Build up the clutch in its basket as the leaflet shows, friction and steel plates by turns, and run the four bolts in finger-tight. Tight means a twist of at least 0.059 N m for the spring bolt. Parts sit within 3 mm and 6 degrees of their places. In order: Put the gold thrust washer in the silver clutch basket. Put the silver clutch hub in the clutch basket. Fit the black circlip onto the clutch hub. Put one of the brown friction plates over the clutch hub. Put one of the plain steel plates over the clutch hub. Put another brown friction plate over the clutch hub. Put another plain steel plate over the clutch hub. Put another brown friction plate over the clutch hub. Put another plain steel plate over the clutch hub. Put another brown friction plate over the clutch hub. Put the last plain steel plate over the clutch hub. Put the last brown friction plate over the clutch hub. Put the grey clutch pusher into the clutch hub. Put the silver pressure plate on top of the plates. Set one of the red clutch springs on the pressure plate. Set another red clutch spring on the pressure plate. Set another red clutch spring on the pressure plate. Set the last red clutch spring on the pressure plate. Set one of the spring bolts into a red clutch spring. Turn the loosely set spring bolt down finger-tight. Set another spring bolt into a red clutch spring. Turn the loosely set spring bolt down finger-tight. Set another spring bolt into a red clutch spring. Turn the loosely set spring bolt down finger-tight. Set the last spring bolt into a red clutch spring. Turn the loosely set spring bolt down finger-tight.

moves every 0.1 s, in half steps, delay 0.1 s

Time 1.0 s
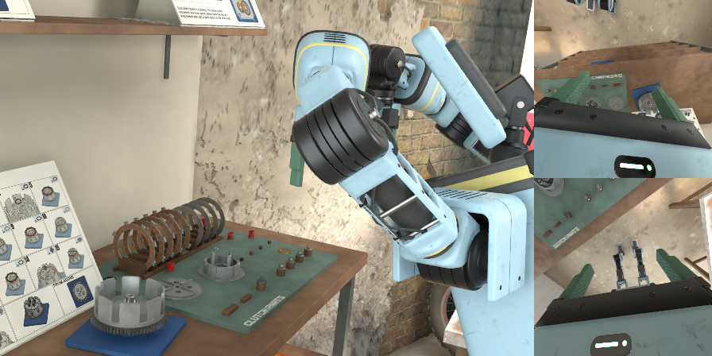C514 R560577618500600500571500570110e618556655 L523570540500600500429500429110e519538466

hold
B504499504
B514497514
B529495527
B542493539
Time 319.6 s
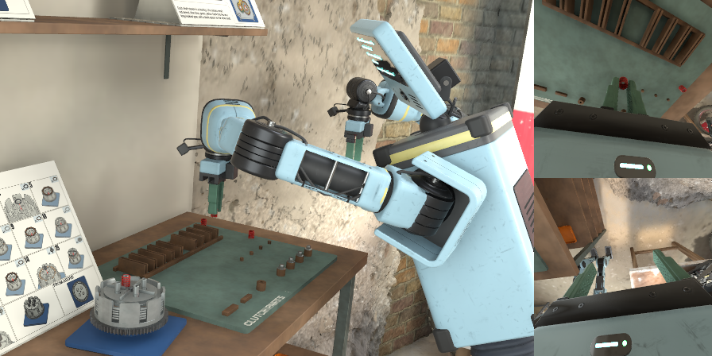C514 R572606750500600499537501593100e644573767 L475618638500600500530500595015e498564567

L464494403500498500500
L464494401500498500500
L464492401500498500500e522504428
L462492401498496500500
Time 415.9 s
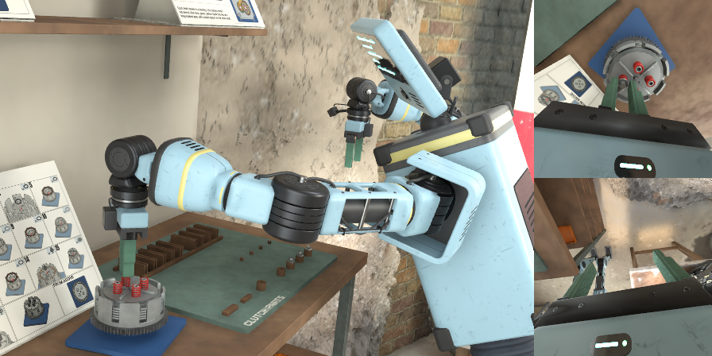C514 R572606750500600500537500593100e644573767 L441623549500600500543500410019e513579523

L500500498500392500500
L500500500500392500500e500496498
L500500500500392500500
L500500502500392500500
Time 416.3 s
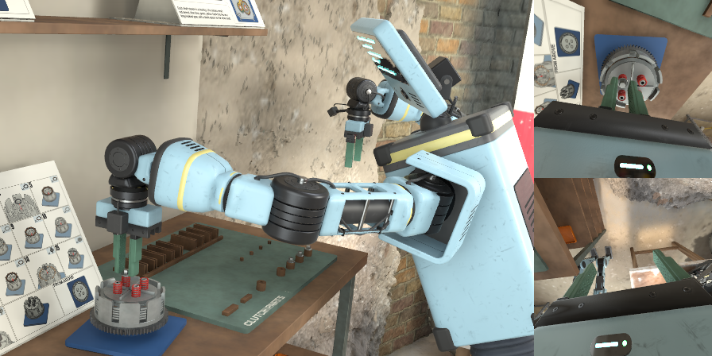C514 R572606750500600500537501593100e644573767 L441623549500600500595500468019e513579523

L500502500500392500500
L500500500500392500500
L500500500500392500500e502496496
L500500500500392502500
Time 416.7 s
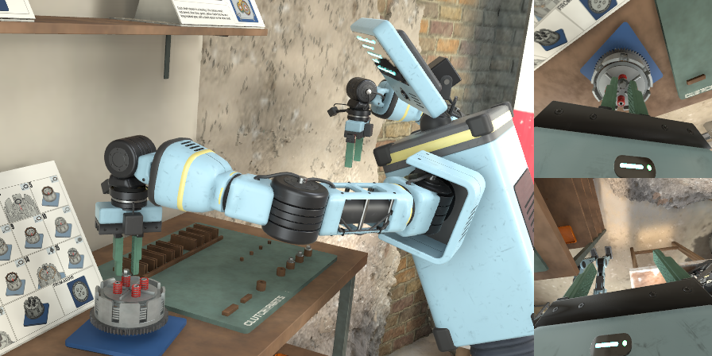C514 R572606750500600500537501593100e644573767 L441623549500600500589500547019e512579523

L500500500500392502500
L500500500500392500500
L500500500500394498500
Re500502500 L500500500500394500500e500494500
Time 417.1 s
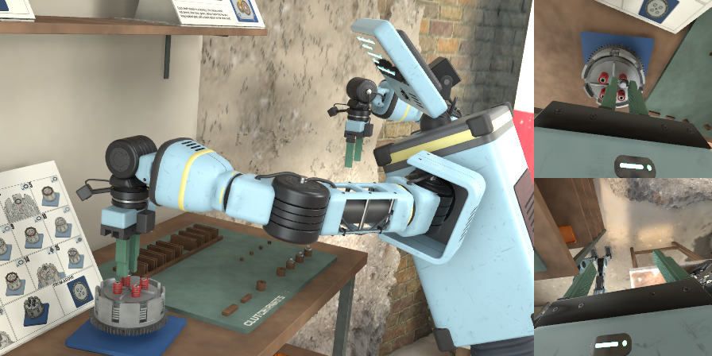C514 R572606750500600500537501593100e644573767 L441623549499600500527500596019e513579523

L500500500500392500500
L500498500500390500500
L500500500500392500500
L500500500500394500500
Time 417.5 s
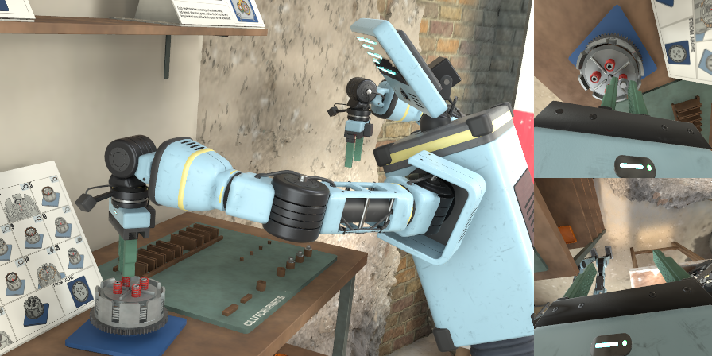C514 R572606750500600500537501593100e644573767 L441623549500600500449500586019e513578523

L500500500500394500500
L500500500500392500500e500496498
L500500500500392500500
L500500500500394500500
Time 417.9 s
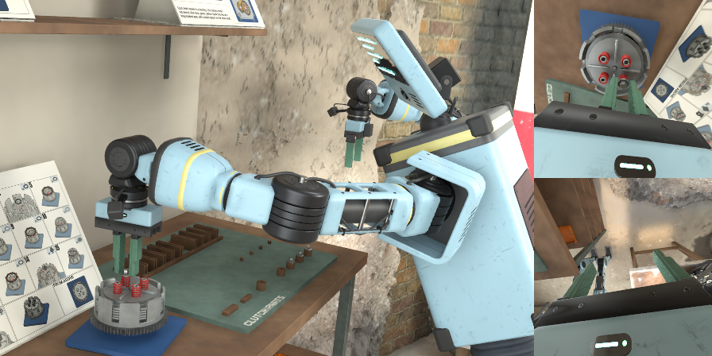C514 R572606750500600500537501593100e644573767 L441623549500600500403500524019e513578523

L502502500500412500500
L500500500500436500500
L500500500500466500500
L500500500500488500500
